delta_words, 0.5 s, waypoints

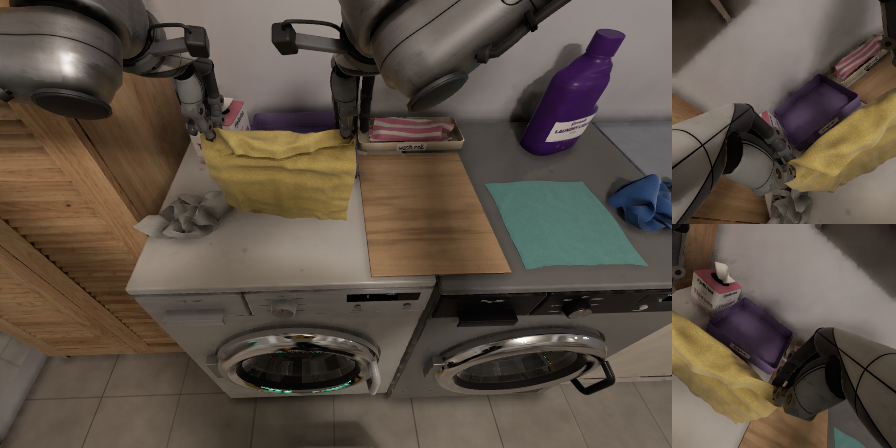R 17 275 427, 0 100 -1, -5 1 100, 0, tips 18 48 132, 25 60 135, 6 59 134, -11 57 131. L -190 277 427, 0 100 0, -5 0 -100, 0, tips 18 -46 133, 25 -60 136, 7 -58 135, -11 -54 132. Base. Head 0 49. Camera 547, 0 76 66, 100 0 0

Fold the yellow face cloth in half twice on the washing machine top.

R right 1 up 1 near 2 tipaway 0t501512495i499491497m500497499 L right 1 near 2 tipaway 0t501485494i498513495m500503499r500500500 B500500500
